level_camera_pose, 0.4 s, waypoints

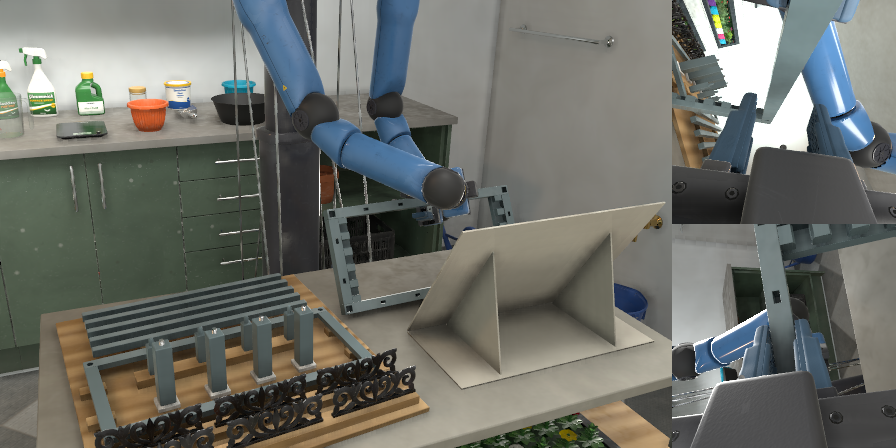R 279 456 1329, 34 36 87, 18 88 -43, 20. L 189 478 1344, -37 -36 -86, -16 -88 44, 46. Base. Camera 1492, 1 37 93, 100 -2 0
R570614582534536587518588457020 L547619586463464414484412544046 B500500500

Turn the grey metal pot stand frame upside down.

R570614582533538586515588455000 L547619584465463414483412544046
